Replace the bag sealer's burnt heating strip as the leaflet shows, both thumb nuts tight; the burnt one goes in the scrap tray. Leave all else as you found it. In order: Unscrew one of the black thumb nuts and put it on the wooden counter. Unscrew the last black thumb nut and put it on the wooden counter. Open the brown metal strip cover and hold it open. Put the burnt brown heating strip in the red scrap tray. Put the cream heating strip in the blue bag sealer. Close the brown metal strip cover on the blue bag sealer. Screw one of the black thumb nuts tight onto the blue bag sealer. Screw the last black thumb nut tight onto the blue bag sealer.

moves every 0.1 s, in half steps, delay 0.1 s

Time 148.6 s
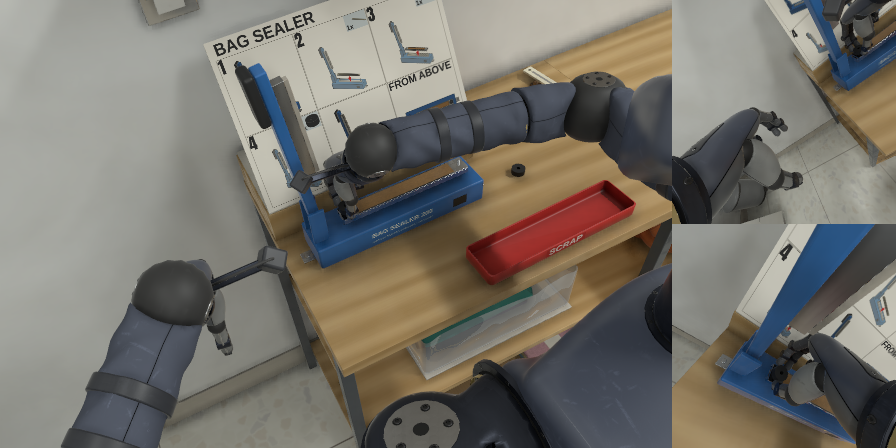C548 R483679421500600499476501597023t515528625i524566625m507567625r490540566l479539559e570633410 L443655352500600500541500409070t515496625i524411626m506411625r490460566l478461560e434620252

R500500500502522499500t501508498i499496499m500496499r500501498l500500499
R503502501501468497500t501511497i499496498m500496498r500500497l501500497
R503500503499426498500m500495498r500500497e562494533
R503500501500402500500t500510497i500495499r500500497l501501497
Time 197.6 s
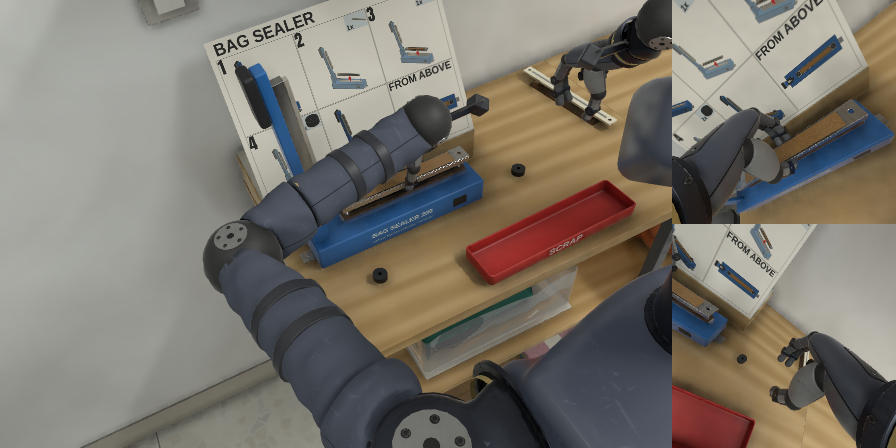C548 R582658447500600500458500591040t515520624i524574625m507574625r490540566l479539560e667625397 L509676433500600500542500409027t515476624i523434625m506434625r490457556l478458551e457632358

hold
L508496480t501489498i500506499m500504499
L516492456t501490498i500505499m500503499
L522486429t501491498
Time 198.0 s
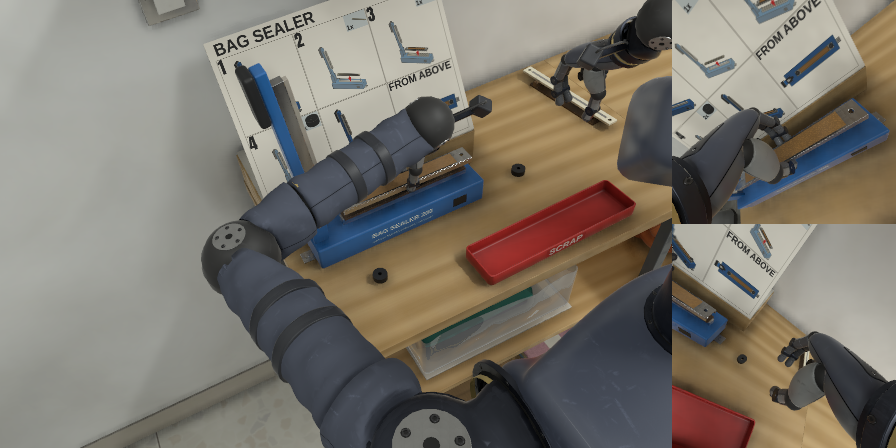C548 R582659447500600499458500591040t515520624i524574625m507574625r490540566l479539560e667625397 L510676429500600500542500409027t515476624i524434625m506434625r490457556l478458551e456632357

L516484407t501492498e473492478
L494492398m500503499
R497500499 L468504401i499504499r500500501
R482502496 L445518409t501492499l501500501
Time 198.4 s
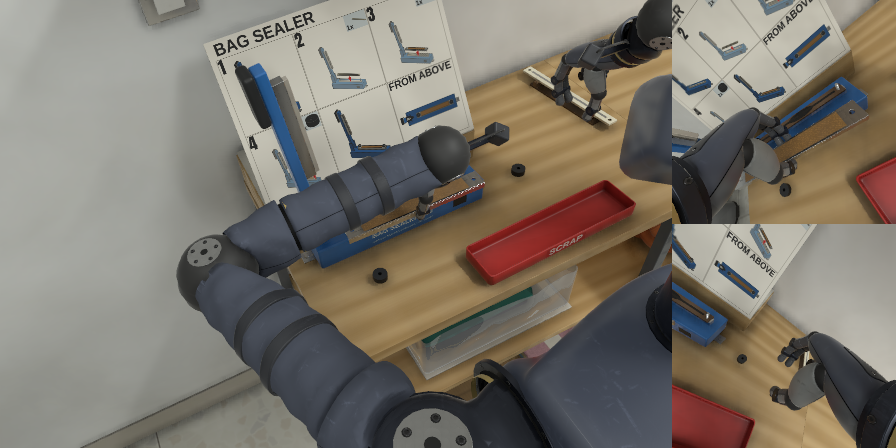C548 R582659447500600499458500591040t515520624i524574625m507574625r490540566l479539560e667624397 L511674410500600501542501409027t515476624i524434625m506433625r490457556l478458551e450632352

R459504491 L430524416
R431508486 L427528418t501493499e437508405
R410512479 L431530418e441504398
R401514477 L435526423r500500501e451504396
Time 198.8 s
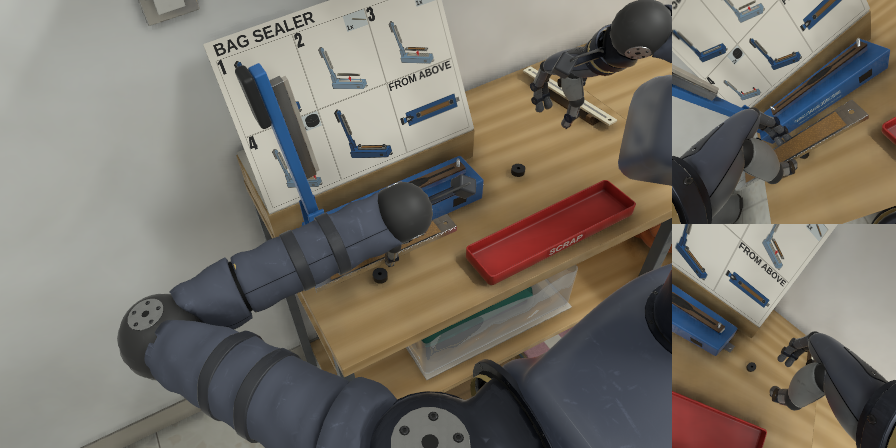C548 R568660444500600499458501591040t515520624i524574625m507574625r490540566l479539560e657625405 L494680390500600501542501409027t515476624i524434625m506433625r490457557l479458552e433635329

R401514477 L443520433e461502401
R401512477 L459514451
R402512479t500501500 L474508469
R402516479i500499500m500499500e406500533 L488504485
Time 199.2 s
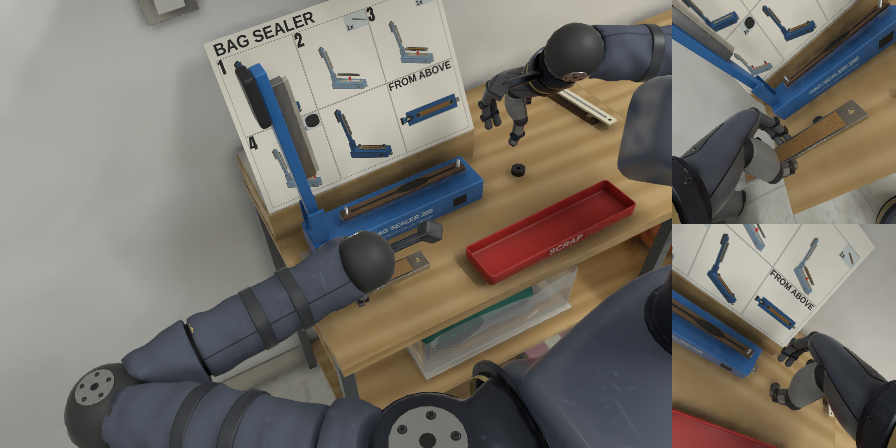C548 R549663440500600500458501591040t515520624i524574625m507574625r490540566l479539560e643625413 L485683379500600501542500409027t515476624i524434625m506433625r490457558l479458552e427635314

R402518479e403496526
R401514477
R405514476
R417518480
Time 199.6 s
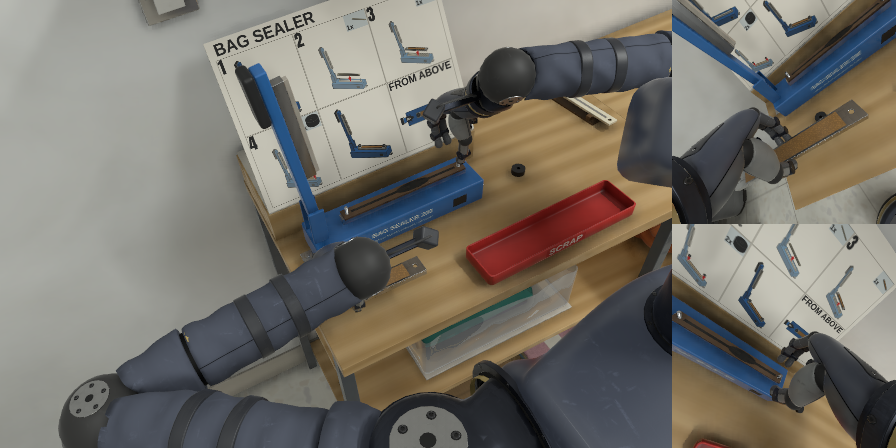C548 R524667435500600499458501591038t515520624i524573625m507573625r490540566l479539560e616625420 L484683378500600500542500409027t515476624i524434625m506433625r490457558l479458552e427635311

R431526486
R446532491t501505500i500498500m500498500r500500499l500500499
R458536496t501500500i499500500m499500500r499500500l500501500
R472530499t500504500i500498500m500498500r500500499l500500499
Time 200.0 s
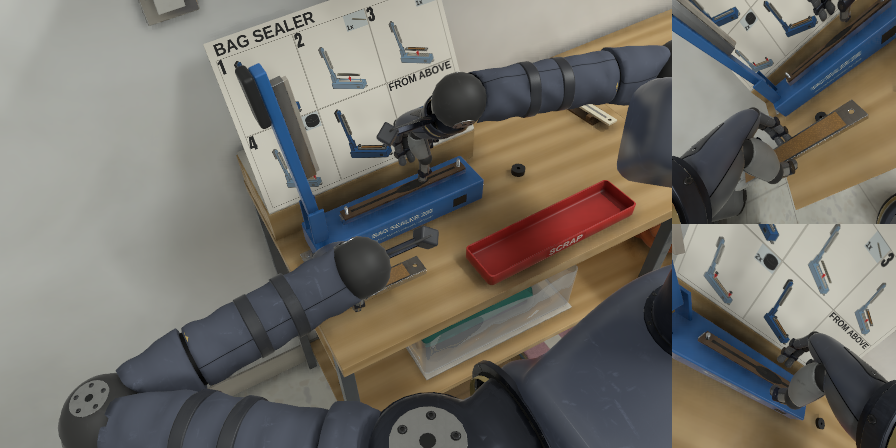C548 R512673433501600499458501591035t515523624i524572625m506572625r490540566l479539559e603629420 L484683378500600500542500409027t515476624i524434625m506433625r490457558l479458552e427635311

R483522500t500498500i500500501m500500501r500500501l500500501
R491512499i501500500m501500500
R496506499m500501500
R498502501i500500499
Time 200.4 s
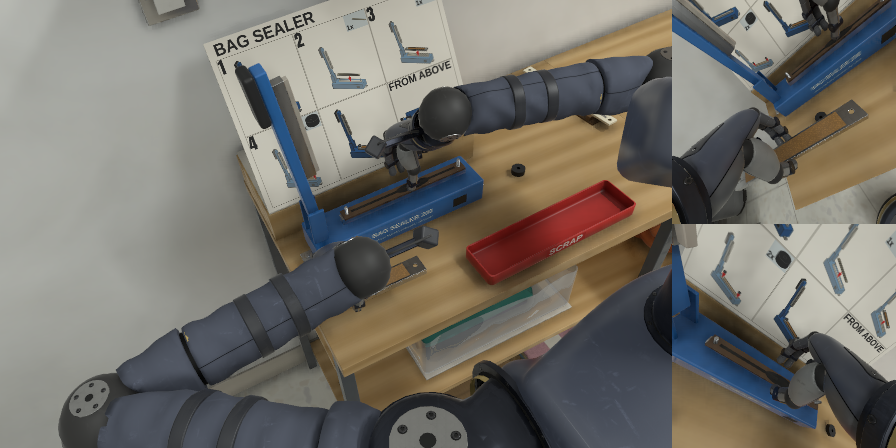C548 R509677433500600500458501591036t515521624i524572625m507572625r490540566l479539560e600631420 L484683378500600500542500409027t515476624i524434625m506433625r490457558l479458552e427635311

hold
hold
R500510500t500501500i500501500e500498500
R499520503t500505499i500499500m500497499r500500499l500500499
R499522503t500502500i500498500m500498500
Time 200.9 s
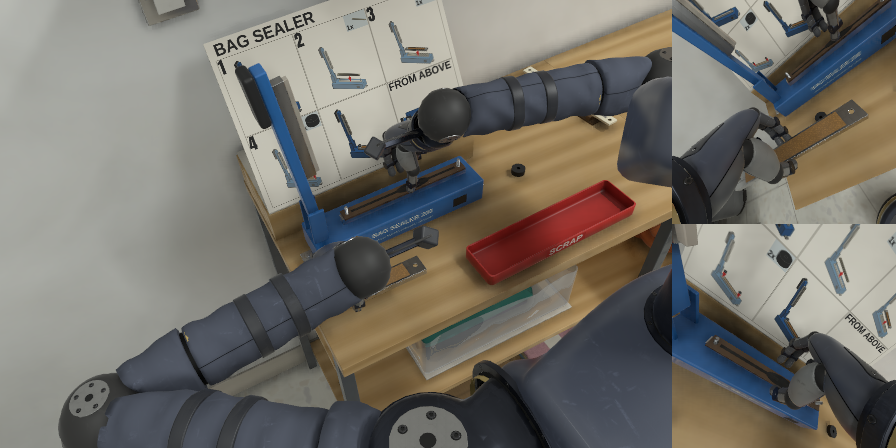C548 R509678433500600500458500591037t515521624i524573625m506573625r490540566l479539560e600631420 L484683378500600500542500409027t515476624i524434625m506433625r490457558l479458552e427635311

R500522500t500503500i500499500m500498500
R500518500t500500501i500498501m500498501
R500514500t500502500i500499500m500499500
R499508498t500507499i499497500m500496499r500500498l500500499
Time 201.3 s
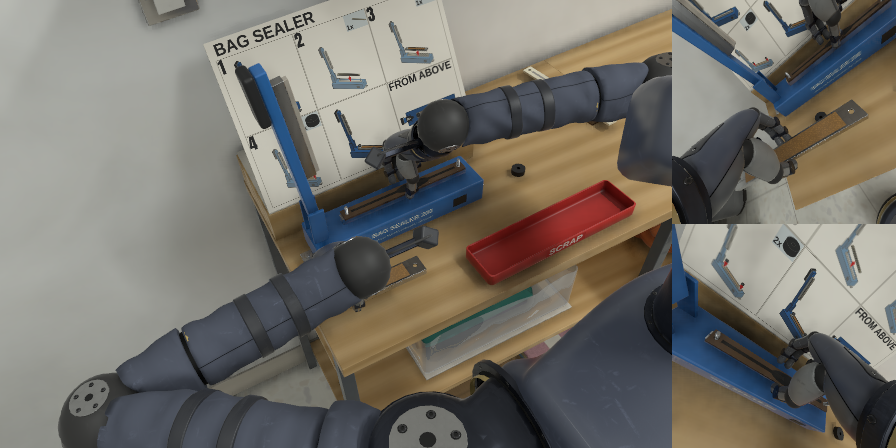C548 R509683433500600500458500591031t515524624i524571625m506570625r490540566l478539559e600634420 L484683378500600500542500409027t515476624i524434625m506433625r490457558l479458552e427635311

R499504498t499500500i500499500m500499500r500500501l500500501
Rt500498500r500500501
Rt500502500i500497500m500497500
Rt500504500i500495500m500495500
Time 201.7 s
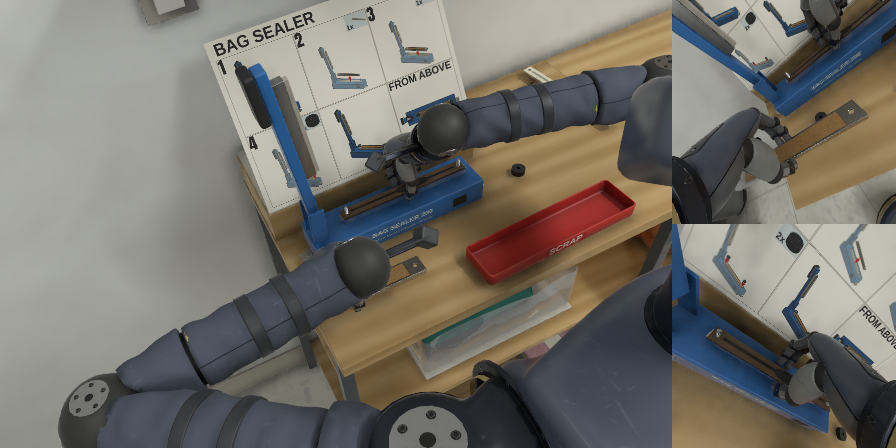C548 R509684433500600500458500591029t515525624i524569625m506568625r490540566l478539560e600634420 L484683378500600500542500409027t515476624i524434625m506433625r490457558l479458552e427635311

Rt500504500i500495500m500495500
Rt500503500i500495500m500495500
Rt500498500i500495500m500495500
Ri500495500m500500499
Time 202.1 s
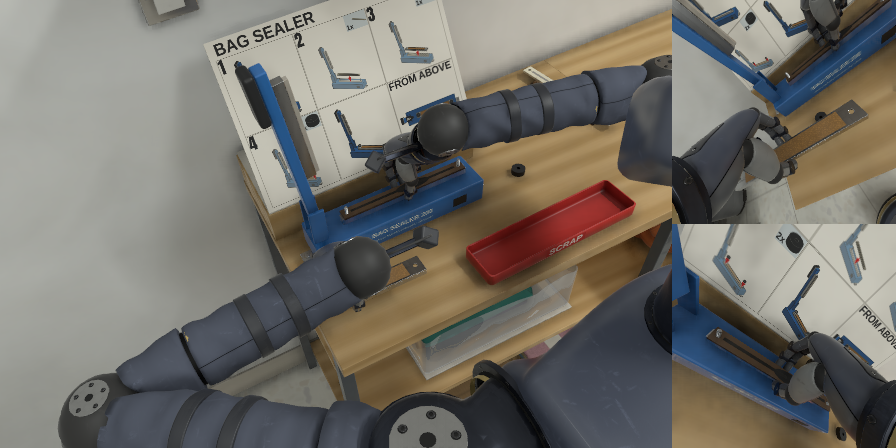C548 R509684433500600500458500591020t515529624i524564626m506563626r490540566l478539560e600634420 L484683378500600500542500409027t515476624i524434625m506433625r490457558l479458552e427635311

Rt500503499i500499499m500499499
Rt501510498i499499499m500498499r500500498l501500498
Rt501514496i499497498m500495498r500500497
Rt501512497l501501497
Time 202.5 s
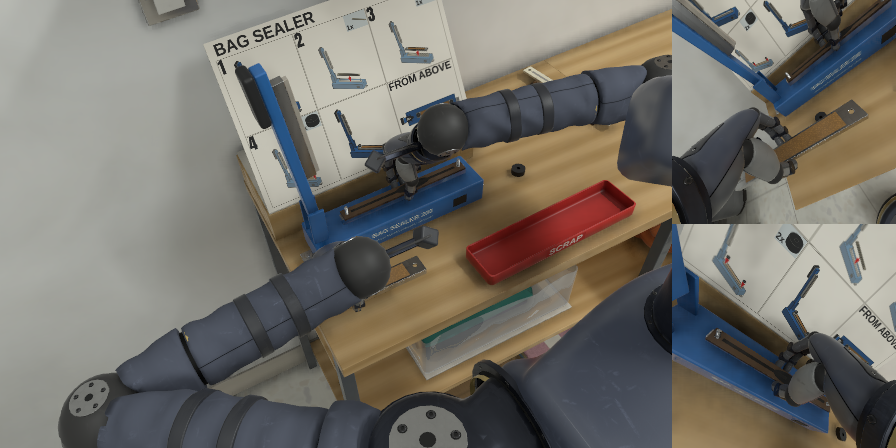C548 R509684433500600500458500591019t515529624i524563625m506563625r490540565l479539559e600634420 L484683378500600500542500409027t515476624i524434625m506433625r490457558l479458552e427635311

Ri499495499m499494498r500500497l501500497
Rr500500497
Rr500500497l500500498
Rr500500497l500500498
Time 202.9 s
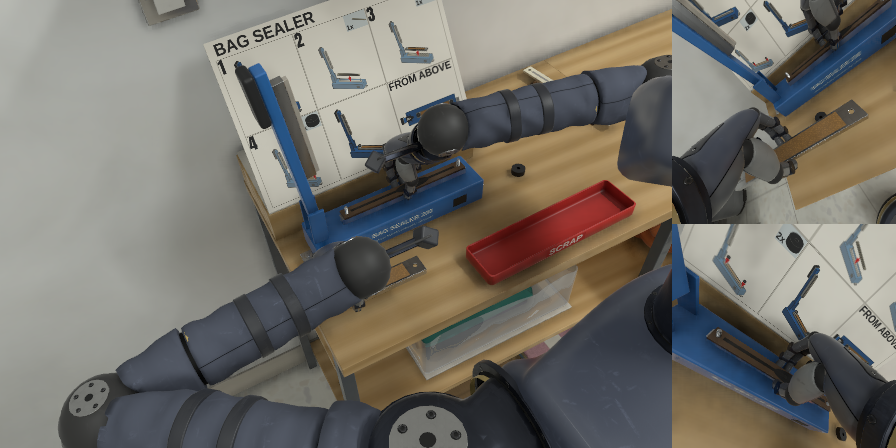C548 R509684433500600500458500591018t515530624i523563626m506563625r490540561l479539555e600634420 L484683378500600500542500409027t515476624i524434625m506433625r490457558l479458552e427635311

hold
R500498500i500495498r500500497l500501498
R500490500
R500482500
R500478500r499501498l500501498
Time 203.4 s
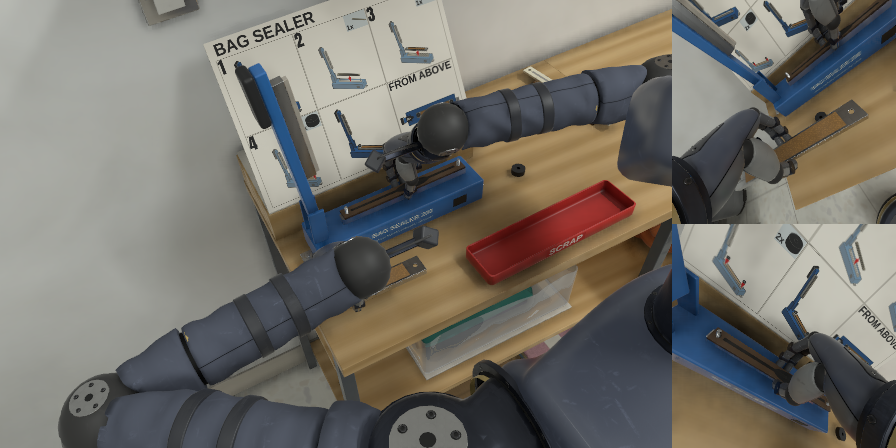C548 R509682433500600500458500591018t515530624i524562625m506562625r491540558l479540553e600633420 L484683378500600500542500409027t515476624i524434625m506433625r490457558l479458552e427635311

R500476500
R500480500
R499486498m500494497r500502499l500501499
R499490498
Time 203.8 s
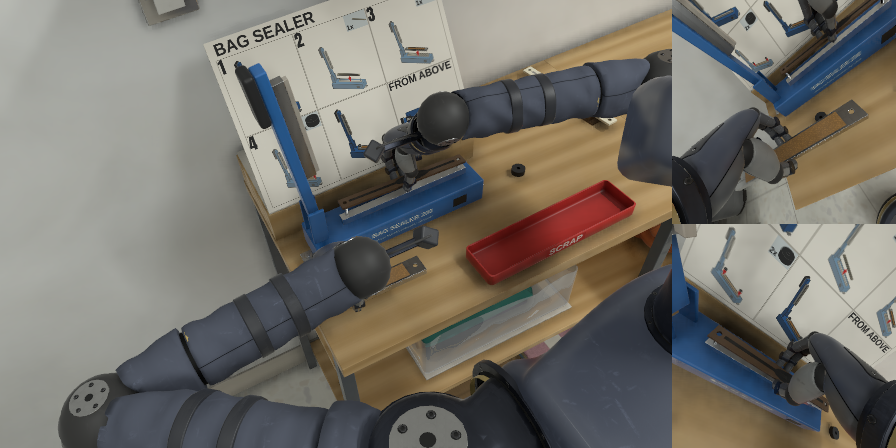C548 R509678433500600500458500591018t515530624i524563625m506562625r490541556l478541551e600631420 L484683378500600500542500409027t515476624i524434625m506433625r490457558l479458552e427635311

hold
R502498499
hold
R500498500
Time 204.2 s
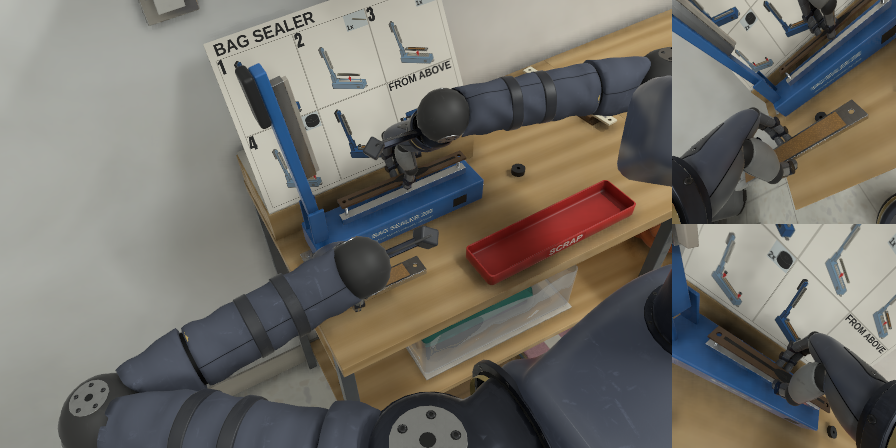C548 R509677433500600500458500591018t515530624i524563625m506562625r490542556l478542551e600631420 L484683378500600500542500409027t515476624i524434625m506433625r490457558l479458552e427635311

hold
R501498497
R516488492
R536478483
R564484478499498498500t500510498e559484505
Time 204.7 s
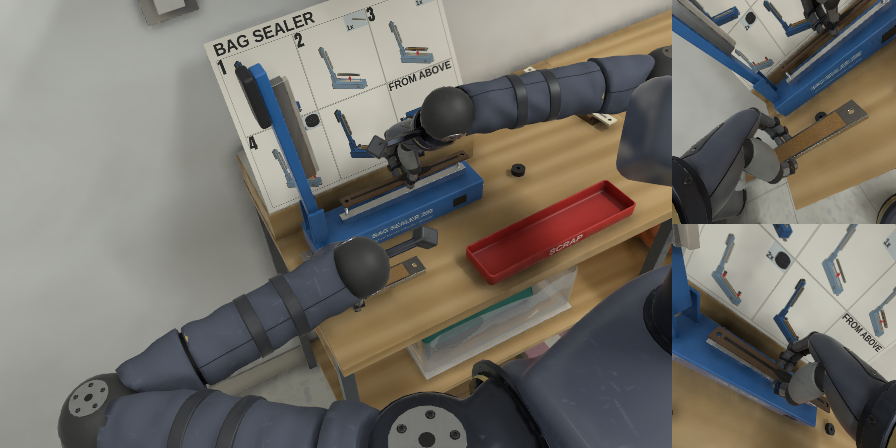C548 R512675431500600500458500591018t515530624i524563625m506562625r490542556l478542551e603630420 L484683378500600500542500409027t515476624i524434625m506433625r490457558l479458552e427635311

R588494473497498499500
R602500471497500499500
R606504471497500497500
R608504471495500498500
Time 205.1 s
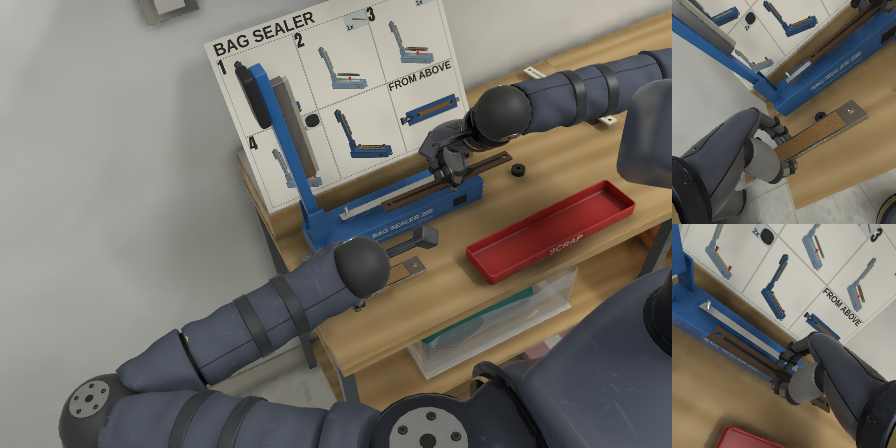C548 R533674425501600499457502590018t515529624i524562625m506562625r490542556l478542551e623629419 L484683378500600500542500409027t515476624i524434625m506433625r490457558l479458552e427636311

R606504469495498498500e603498474
R605504472e603492466
R603506474497500497500
R596514477495500498500
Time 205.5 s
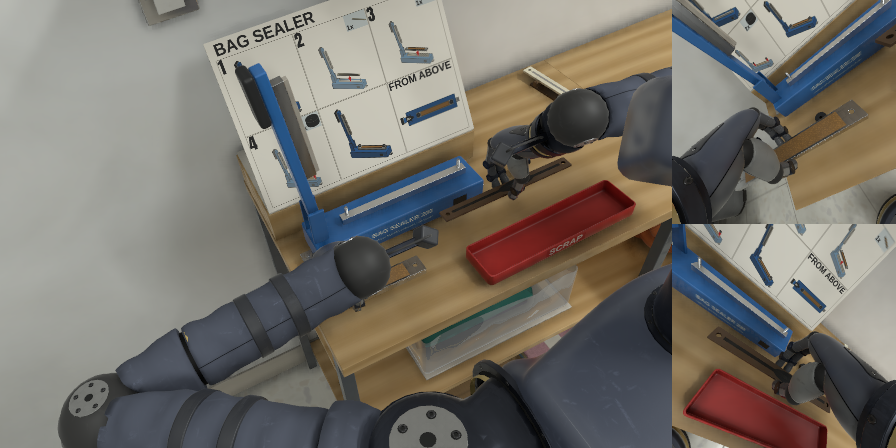C548 R556675418502600497457504590018t515529624i524562625m506562625r490542556l478542551e646629412 L484683378500600500542500409027t515476624i524434625m506433625r490457558l479458552e427635311

R582524480
R556540485
R530550489
R513544495
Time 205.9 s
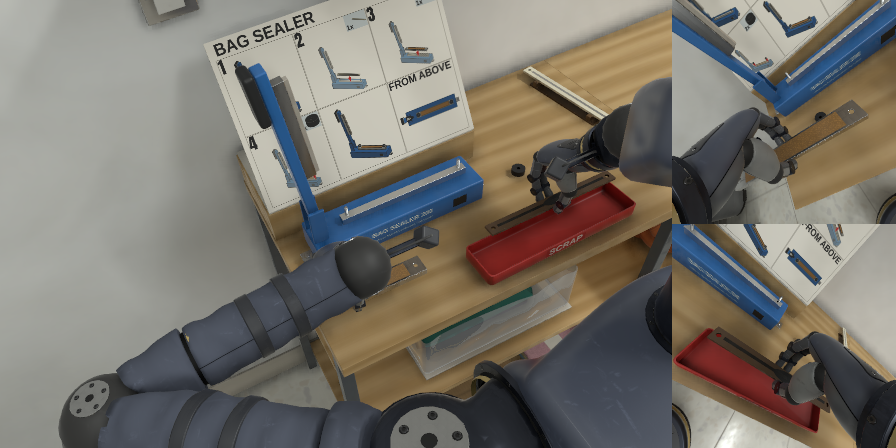C548 R569683415502600495457506590018t515529624i524562625m506562625r490542556l478542551e659632403 L484683378500600500542500409027t515476624i524434625m506433625r490457558l479458552e427635311

R502530499499500498500
R500518500
R500508500
hold
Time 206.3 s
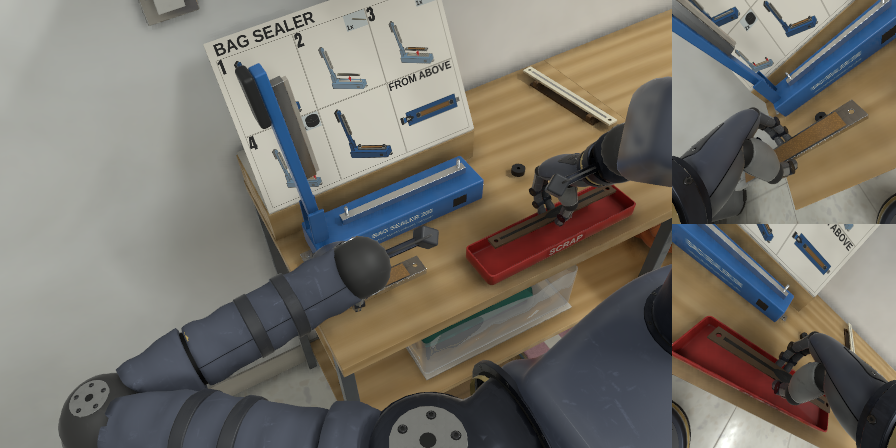C548 R569688415503600495457506590018t515529624i524562625m506562625r490542556l478542551e660634403 L484683378500600500542500409027t515476624i524434625m506433625r490457558l479458552e427635311

R500500500
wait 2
R501512497500498500500
R502526495500496500500
R502530495
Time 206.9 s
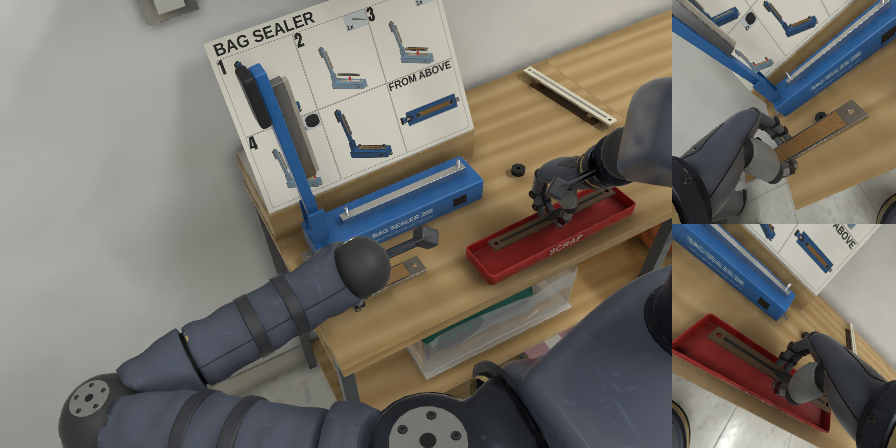C548 R569691414503600495455506589018t515529624i524562625m506562625r490542556l478542551e660635403 L484683378500600500542500409027t515476624i524434625m506433625r490457558l479458552e427635311

R503528497
R501524497
R502520499
R500510500
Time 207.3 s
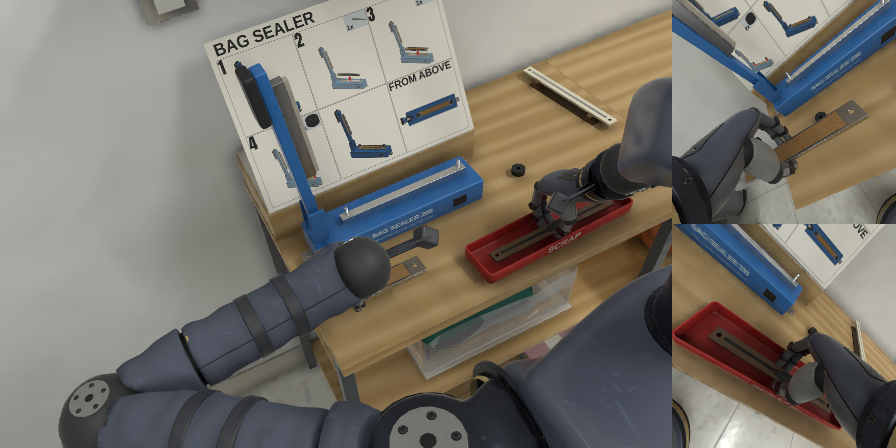C548 R570696414503600495455506589018t515529624i524562625m506561624r490542556l478542551e660637402 L484683378500600500542500409027t515476624i524434625m506433625r490457558l479458552e427635311

R500506500
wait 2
R500500500500500500500
Rt499511497m500496499
hold
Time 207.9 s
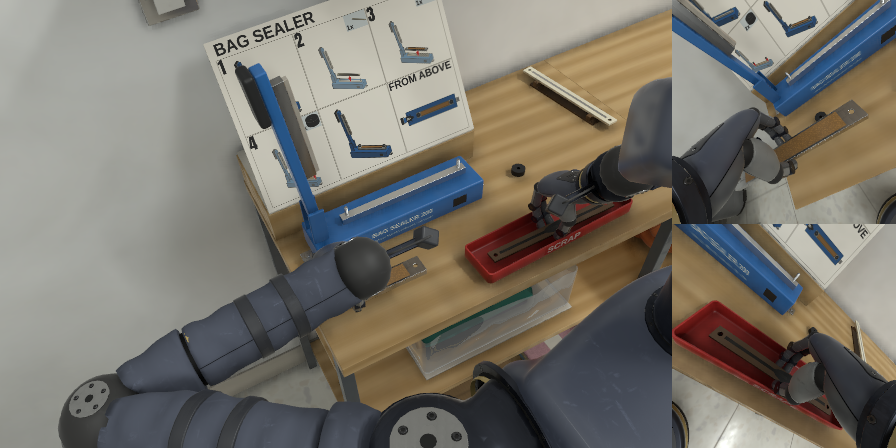C548 R570696414503600495455505589018t515529624i524562625m506561624r490542556l478542551e660637402 L484683378500600500542500409027t515476624i524434625m506433625r490457558l479458552e427635311

hold
R500500500
hold
hold
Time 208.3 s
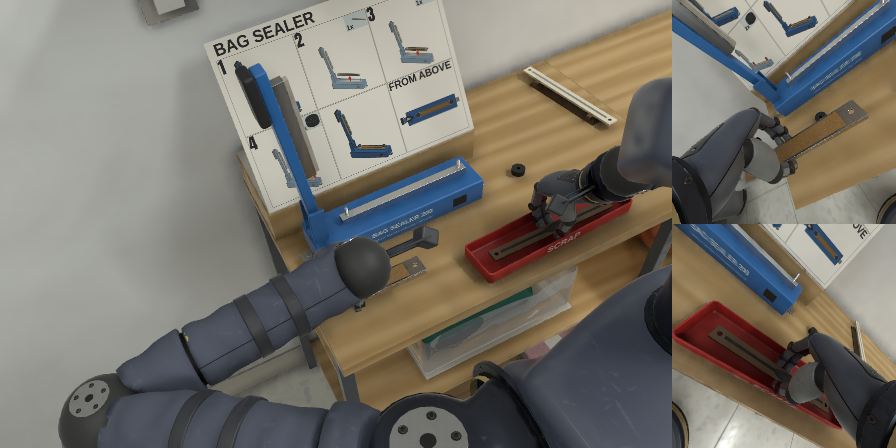C548 R570696414503600495455505589018t515530624i524562625m506562625r490542556l478542551e660637402 L484683378500600500542500409027t515476624i524434625m506433625r490457558l479458552e427635311

hold
Ri499496499
Rt500505499i500498500m500498499
Rt500499500i500501500m500501500
Rt500498500i500501500m500502500
Rt500497500i500503500m500503500
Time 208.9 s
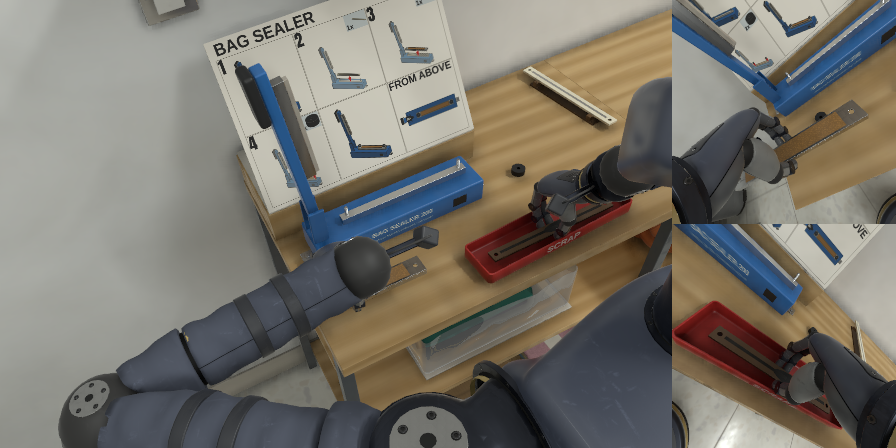C548 R570696414503600495455505589019t515529624i524563625m506562625r490542556l478542551e660637402 L484683378500600500542500409027t515476624i524434625m506433625r490457558l479458552e427635311

Rt500496500i500503500m500504500
Rm500504500
Rt499495500m500505500
Rt499494501m500506501
